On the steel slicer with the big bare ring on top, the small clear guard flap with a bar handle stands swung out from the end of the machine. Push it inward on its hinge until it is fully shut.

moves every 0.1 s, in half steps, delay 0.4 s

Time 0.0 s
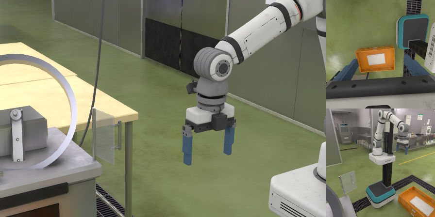C519 R528636551500600499584500555110e603543596

hold
R496498512502498501500
R491494531504494505500
R489492547506492509500
R486490555507490510500
R482490559510488510500
R480490565510488510500
R480488573509488512500
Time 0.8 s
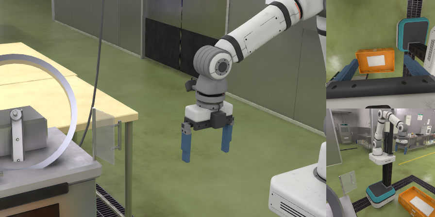C519 R527635555497600501582502557110e604543597

R479484577510486513500
R477482580512486514500
R473484585512486517500
R473484588512484517500
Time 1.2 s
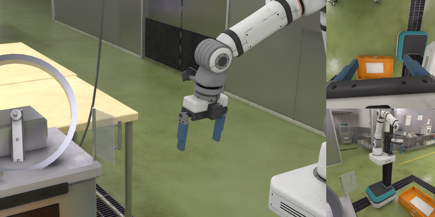C519 R523633569489599507577504564110e607541602

R476482590513484515500
R475482589513484515500
R472482587513484515500
R470484588512484517500
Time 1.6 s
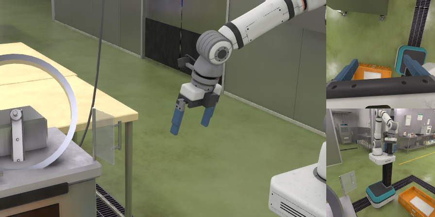C519 R517630587477596513568507573110e613539607

R474484591512484517500
R476484590513484515500
R476484587512484514500
R475482582512484514500
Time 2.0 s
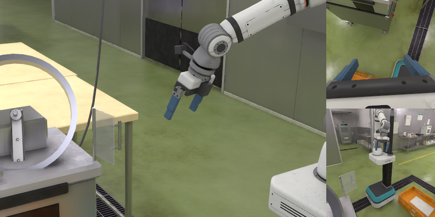C519 R512626606464592518558507581110e618538612

R476480577512486514500
R479480574511486516500
R478482571509488514500
R481486568509488512500
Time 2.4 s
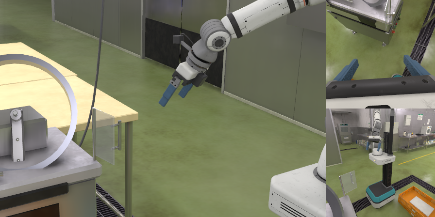C519 R506622628450584520545505589110e621537616

R481488564510490510500
R485488556510492510500
R488488549507492510500
R493492535505494506500
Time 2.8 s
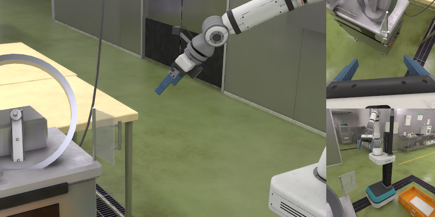C519 R501618643440577520535503594110e622537618

R498496516
hold
hold
R499500502500500500488
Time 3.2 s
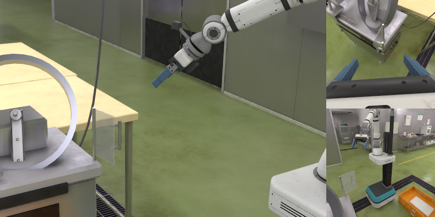C519 R499616653434573521530500595110e621537619

R488506509498496499500
R478514516500492497476
R470520520500490497500
R466522522500490497475
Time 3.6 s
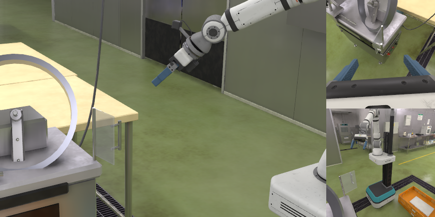C519 R498616654434572521529499596110e620537620

R465524523501488496500
R462528524499486494480
R460530522499486494500
R460532522499486494484
